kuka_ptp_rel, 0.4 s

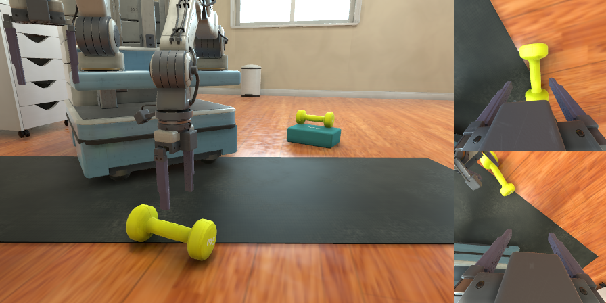R joints 25 11 124 0 45 -25, 578 -327 348, 0 0 -100, 0 -100 0, 80. L joints -35 71 60 0 49 71, 744 -136 121, 0 0 -100, 59 -81 0, 80. Torso joints 55. Camera 1259 -331 372, -82 50 -28, 52 86 0

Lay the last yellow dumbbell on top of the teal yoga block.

L: PTP_REL {A1 -0.41, A2 10.89, A3 -10.56, A4 0.00, A5 -0.33, A6 0.41}
